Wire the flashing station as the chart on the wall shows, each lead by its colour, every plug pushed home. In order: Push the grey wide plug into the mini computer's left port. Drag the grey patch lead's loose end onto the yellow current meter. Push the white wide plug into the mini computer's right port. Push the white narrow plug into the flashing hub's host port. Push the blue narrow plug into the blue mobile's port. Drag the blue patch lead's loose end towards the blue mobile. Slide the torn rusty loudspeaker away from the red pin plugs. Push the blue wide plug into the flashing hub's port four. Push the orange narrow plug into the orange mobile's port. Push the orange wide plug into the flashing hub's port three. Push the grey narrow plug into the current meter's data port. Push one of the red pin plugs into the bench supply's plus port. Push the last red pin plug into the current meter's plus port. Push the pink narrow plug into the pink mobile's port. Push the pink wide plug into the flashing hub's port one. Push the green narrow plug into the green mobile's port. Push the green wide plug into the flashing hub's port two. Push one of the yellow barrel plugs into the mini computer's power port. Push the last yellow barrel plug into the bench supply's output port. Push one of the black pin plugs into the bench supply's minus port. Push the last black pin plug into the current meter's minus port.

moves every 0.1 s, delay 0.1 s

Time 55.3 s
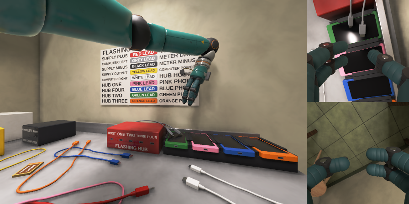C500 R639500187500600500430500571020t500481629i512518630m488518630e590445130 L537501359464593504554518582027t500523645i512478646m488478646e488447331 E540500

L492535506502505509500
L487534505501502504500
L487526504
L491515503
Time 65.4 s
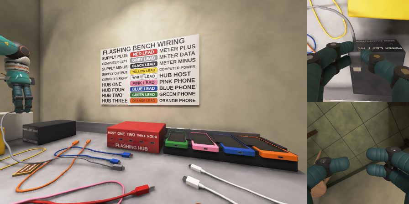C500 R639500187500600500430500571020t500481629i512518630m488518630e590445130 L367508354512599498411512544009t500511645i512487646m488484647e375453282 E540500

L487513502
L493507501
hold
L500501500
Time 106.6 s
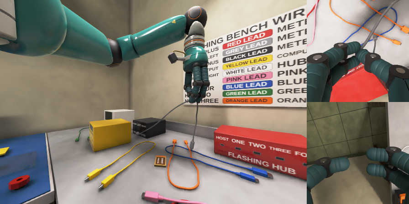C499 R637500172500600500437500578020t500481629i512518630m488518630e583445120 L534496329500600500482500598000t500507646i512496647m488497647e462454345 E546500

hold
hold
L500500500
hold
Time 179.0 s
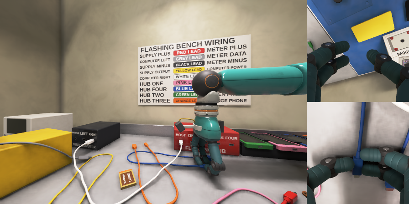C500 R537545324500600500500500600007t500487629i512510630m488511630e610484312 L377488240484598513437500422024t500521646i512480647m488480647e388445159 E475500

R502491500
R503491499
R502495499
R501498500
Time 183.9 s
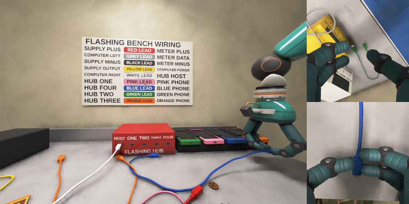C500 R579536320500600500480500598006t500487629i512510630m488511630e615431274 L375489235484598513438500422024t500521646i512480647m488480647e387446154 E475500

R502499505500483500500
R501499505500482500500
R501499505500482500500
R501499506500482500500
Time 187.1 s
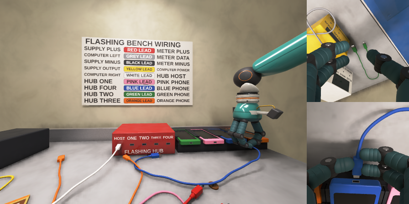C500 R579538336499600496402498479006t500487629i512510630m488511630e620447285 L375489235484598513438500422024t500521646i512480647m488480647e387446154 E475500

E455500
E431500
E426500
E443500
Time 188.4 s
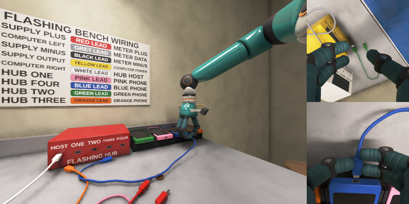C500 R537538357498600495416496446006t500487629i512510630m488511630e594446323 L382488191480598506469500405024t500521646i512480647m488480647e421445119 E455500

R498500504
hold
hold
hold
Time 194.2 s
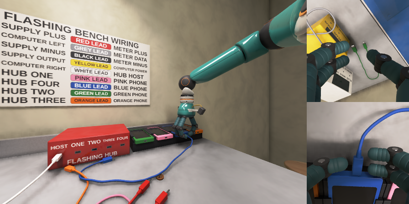C500 R536538360498600495417495445024t500479630i512520631m488520630e593449324 L382488191480598506469500405024t500521646i512480647m488480647e421445119 E455500

hold
R500497500
R499493499
R498487497
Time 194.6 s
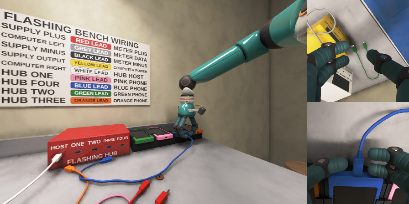C500 R536538360498600495417495445024t500479630i512520631m488520630e593448324 L382488191480598506469500405024t500521646i512480647m488480647e421445119 E455500

R497484493
R490481485
R481481476501501500500
R470488474503502501500
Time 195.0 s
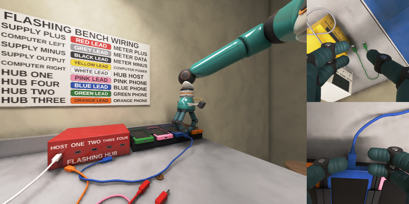C500 R534531356498600495417495445024t500479630i512520631m488520630e594445322 L382488191480598506469500405024t500521646i512480647m488480647e421445119 E455500

R463497476504503501500
R460502477505504502500
R458503478506504502500
R456505478506504502500
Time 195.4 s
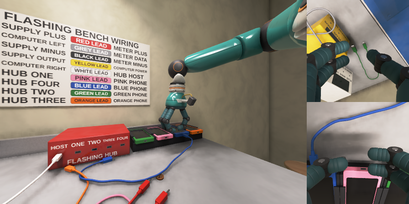C500 R519528345496600501415497448024t500479630i512520631m488520630e591451327 L382488191480598506469500405024t500521646i512480647m488480647e420445119 E455500

R454507479506505502500e465548531
R453508480506505503500
R453508481506504503500
R456508482506504502500
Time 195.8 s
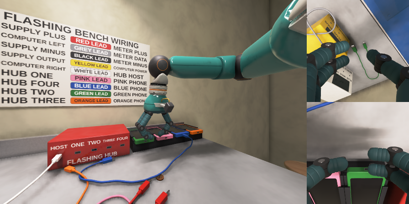C500 R496531335493599512411499454024t500479630i512520631m488520630e571477342 L382489191480598506469500405024t500521646i512480647m488480647e420445119 E455500

R459508484505503501500
R465511488503502501500
R472514493
R477515495
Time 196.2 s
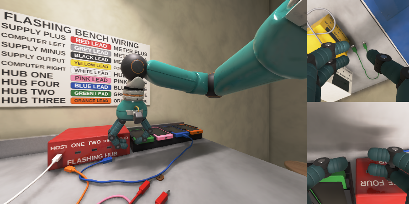C500 R479536329492598519409500458024t500479630i512520631m488520630e552488345 L382489191480598506469500405024t500521646i512480647m488480647e421446119 E455500

R479514496
R483511497
R488508498
R494504499
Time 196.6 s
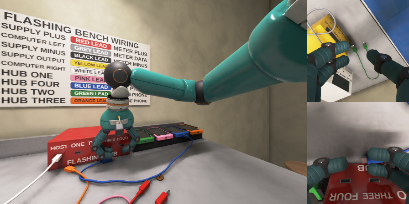C500 R471541328492598518409500458024t500479630i512520631m488520630e544493344 L382489191480598506469500405024t500521646i512480647m488480647e421446119 E455500

hold
hold
R501503501
R500507502
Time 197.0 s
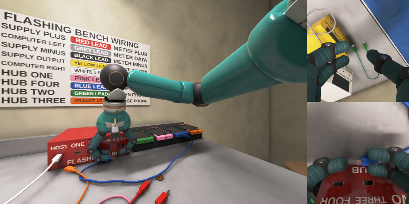C500 R470542327491598519409500458024t500479630i512520631m488520630e544493344 L382489191480598506469500405024t500521646i512480647m488480647e421446119 E455500

R499508502
R499506501
R499504500
hold
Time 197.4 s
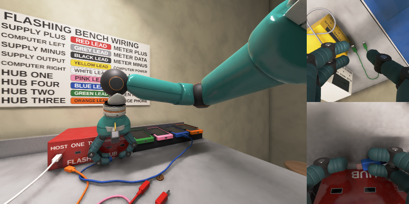C500 R470545328492598518409500458024t500479630i512520631m488520630e544494344 L382489191480598506469500405024t500521646i512480647m488480647e421446119 E455500

R500501498
R502501495
R504500493
R505500493
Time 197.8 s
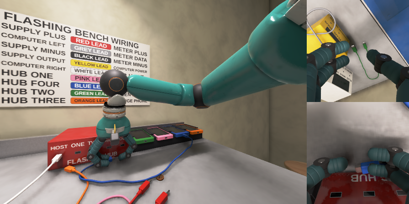C500 R470545327491598518409500458024t500479630i512520631m488520630e544495344 L382489191480598506469500405024t500521646i512480647m488480647e421446119 E455500

R506500493
R507500492
R508500491500501500500
R508500490
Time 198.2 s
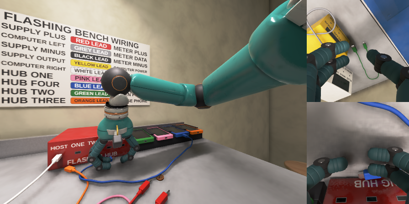C500 R473545323491598519409500458024t500479630i512520631m488520630e545495344 L382489191480598506469500405024t500521646i512480647m488480647e421446119 E455500

R508500490
R508500491
R508500491
R508500491
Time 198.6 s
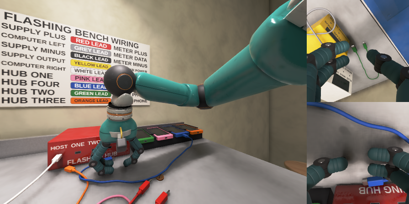C500 R477545319491598519409500459024t500479630i512520631m488520630e547495344 L382489191480598506469500405024t500521646i512480647m488480647e421446119 E455500

R508500491
R508500492
R505500495
hold
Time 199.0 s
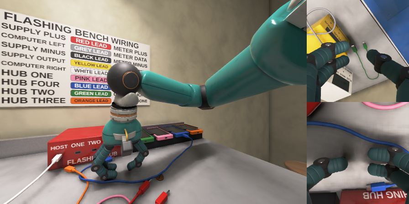C500 R480545315491598519409500459024t500479630i512520631m488520630e548496344 L382489191480598506469500405024t500521646i512480647m488480647e421446119 E455500

hold
hold
hold
R500497500499497500500t500503500i500497500m500497500
R500493500498493499500t500504499i500498499m500498499
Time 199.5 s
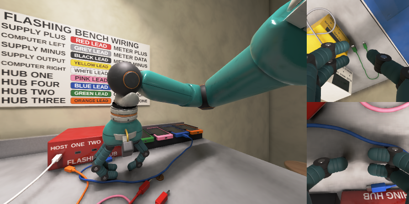C500 R480545315491598518409500458024t500479630i512520631m488520630e548496344 L382489191480598506469500405024t500521646i512480647m488480647e421446119 E455500

R498489501496490498500t500503500i500497500m500497500
R496489501495487497500t500503499i500499499m500499499
R495492498496484496500t500504498i500497499m500497499
R493497494497484496500t500499500i500499500m500499500
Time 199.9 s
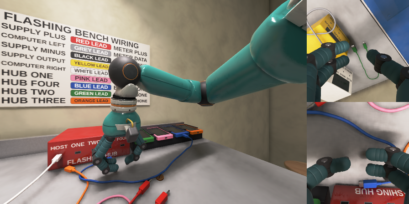C500 R479541315492599511418500443018t500483629i512517630m488517630e549493344 L382489191480598506469500405024t500521646i512480647m488480647e421446119 E455500

R493499492497484497500t500501499i500497499m500497499
R493499492498484497500t500498501i500501501m500501501
R492499492498484497500t500499501i500501501m500501501
R491500492498484497500
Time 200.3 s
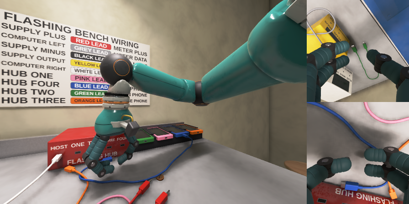C500 R476540311496600505437502423016t500483629i512516630m488516630e542493344 L382489191480598506469500405024t500521646i512480647m488480647e421446119 E455500

R491499493498483498500
R492499493497484498500
R492499493497484497500
R492500494498484498500
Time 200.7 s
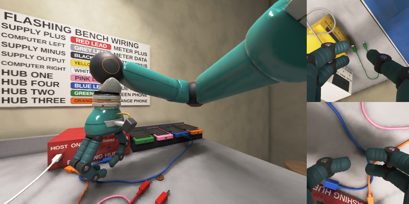C500 R472540308498600501455500411017t500482629i512517631m488517630e538493344 L382489191480598506469500405024t500521646i512480647m488480647e421446119 E455500

R494503496499483499500
R497506498500484499500
R499507499500488500500e499499501
R500505500500491500500
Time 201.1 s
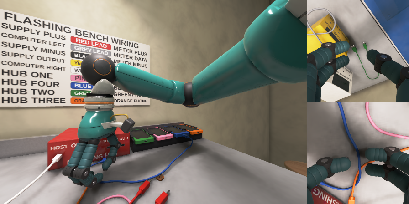C500 R470542307500600500478500402017t500482629i512517631m488517630e534494343 L382489191480598506469500405024t500521646i512480647m488480647e421446119 E455500

R501502500
hold
R500501500
hold
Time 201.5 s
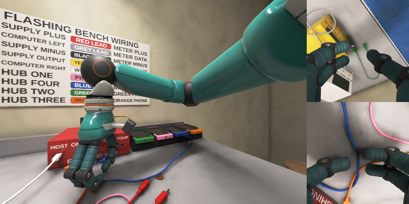C500 R470542307500600500484500401017t500482629i512517631m488517630e534493344 L382488191480598506469500405024t500521646i512480647m488480647e421445119 E455500

hold
hold
R501503500500499500500
R502506500500497500500
R502508501500497500500
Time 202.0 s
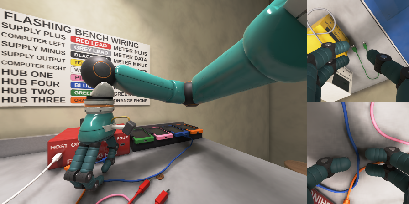C500 R470543307501600500485500401017t500482629i512517631m488517630e535493344 L382488191480598506469500405024t500521646i512480647m488480647e421445119 E455500

R502508501500497500500
R501507500500497500500
R501506500500497500500
R501503500500498500500
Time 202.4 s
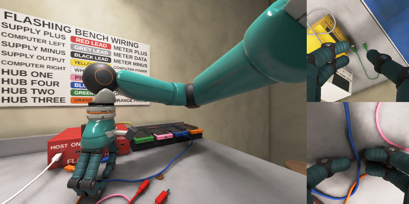C500 R471547307501600500490500400017t500482629i512517631m488517630e536495343 L382488191480598506469500405024t500521646i512480647m488480647e420445119 E455500

hold
R500500500
hold
Rt500504500i500496500m500496500
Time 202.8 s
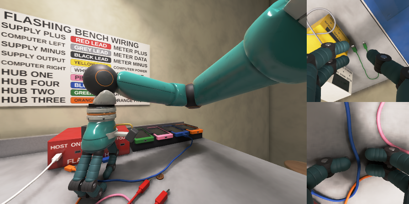C500 R471547307500600500491500400017t500482629i512517631m488517630e536495343 L382488191480598506469500405024t500521646i512480647m488480647e420445119 E455500

Rt500505500i500495500m500495500
Ri500495500
Rt500504500i500495500m500495500
Ri500495500m500495500
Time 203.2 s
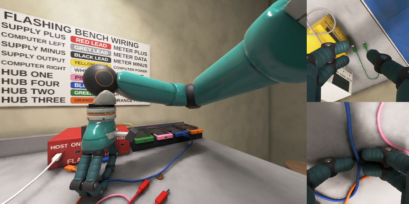C500 R471547307501600500491500400008t500487629i512512631m488512630e536495343 L382488191480598506469500405024t500521646i512480647m488480647e420445119 E455500

Rt500503500i500495500m500495500
Rt500503500i500495500m500495500
Rt500504500i500495500m500495500
Rt500504500i500495500m500495500
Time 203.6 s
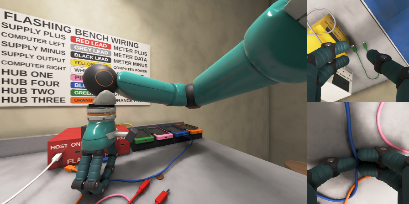C500 R471547307500600500491500400000t500490630i512507631m488507631e536495343 L382488191480598506469500405024t500521646i512480647m488480647e420445119 E455500

Rt500505500i500495500m500495500
Rt500500499i500494499m500494499
Rt500502498i500497498m500497498
Rt500506496i500495497m500495497
Rt500510494i500494495m500494495
Rt500510494i500493495m500493495
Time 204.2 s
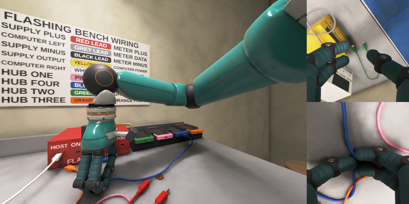C500 R471547307500600500491500400000t500491630i512504631m488504631e536495343 L382488191480598506469500405024t500521646i512480647m488480647e420445119 E455500

Rm500493496
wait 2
R500497500
R500494499
R501489499
R502486498
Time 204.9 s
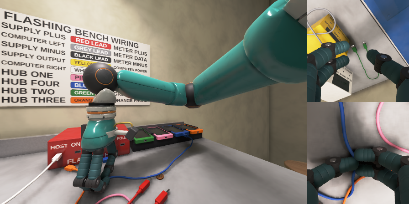C500 R471546307500600500491500400000t500492629i512504630m488503630e536494344 L382488191480598506469500405024t500521646i512480647m488480647e420445119 E455500

R503484498
R504483498
R506481498500502500500
R509480497500503500500
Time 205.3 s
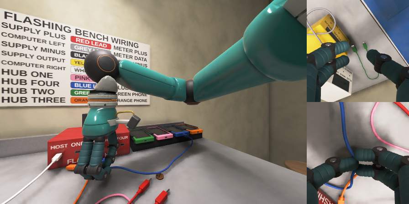C500 R473539306500600500491500400000t500492629i512504630m488503630e536491344 L382488191480598506469500405024t500521646i512480647m488480647e420445119 E455500

R512479497500504500500
R513478497500504500500
R514480497500505500500e510480503
R515483496500507500500e512475503
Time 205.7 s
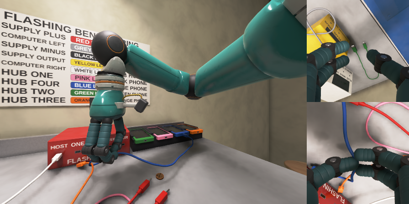C500 R478530305500600500485500401000t500492629i512504630m488503630e539486345 L382488191480598506469500405024t500521646i512480647m488480647e420445119 E455500

R518489495500509499500e514481501
R520493494499511499500e516489500
R517497495499510500500i500494497e514494500
R513500496500508500500
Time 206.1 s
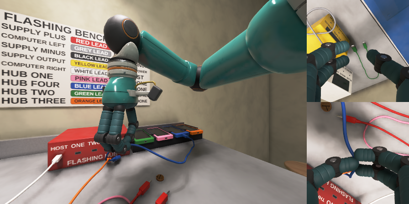C500 R485525303500600500472500404000t500492629i512503630m488503630e545478346 L382489191480598507469500405024t500521646i512480647m488480647e421445119 E455500

R506499498500504500500
hold
hold
R500496501
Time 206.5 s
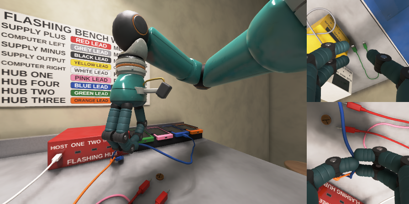C500 R489524302500600500465500406000t500492629i512503630m488503630e548477346 L382488191480598506469500405024t500521646i512480647m488480647e421445119 E455500

R501491502500501500500
R501486506500502500500
R501482511500503500500
R501479513500503500500
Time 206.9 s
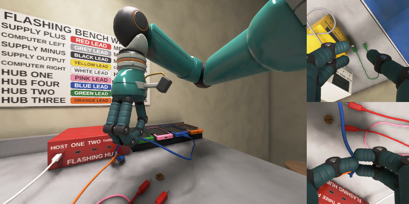C500 R489520303500600500464500407000t500492629i512503630m488503630e549475346 L382488191480598506469500405024t500521646i512480647m488480647e421445119 E455500

R501479513500503500500
R501478512500504500500
R502477511500504500500
R503476512500505500500
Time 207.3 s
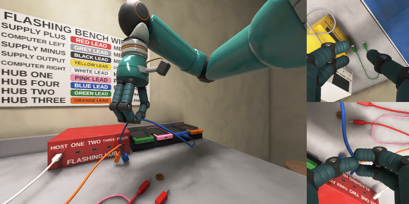C500 R489511308500600500459500409000t500492629i512503630m488503630e552469346 L382488191480598506469500405024t500521646i512480647m488480647e421445119 E455500

R505476512500506499500
R506476511501507499500e511482497
R507477511501508500500e514478495 Le500500500
R508477512500509500500e515482495
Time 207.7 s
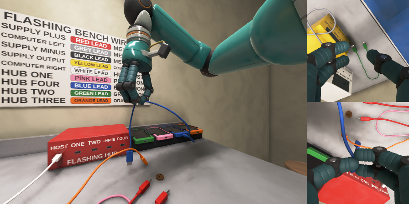C500 R491500313501600500451500413000t500492629i512503630m488503630e556463345 L382488191480598506469500405024t500521646i512480647m488480647e421445119 E455500

R508478513500509500500
R507477512500508500500
R507483509500507499500
R505486507500506500500
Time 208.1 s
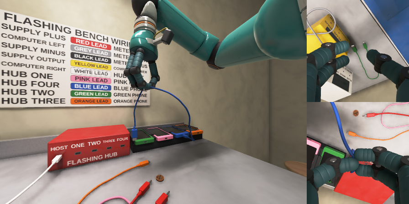C500 R496493325500600500440500420000t500492629i512503630m488503630e562460348 L383491197480598506469500405024t500521646i512480647m488480647e421447125 E455500

R502491504500504500500e504492497
R501496502e502494498
hold
R500500500
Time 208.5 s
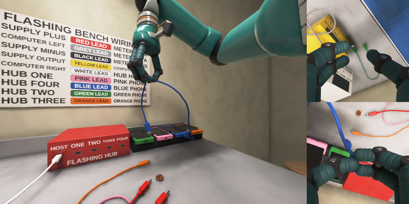C500 R496487321500600500436500424000t500492629i512503630m488503630e563455342 L382489191480598506469500405024t500521646i512480647m488480647e421446119 E455500

hold
hold
hold
hold
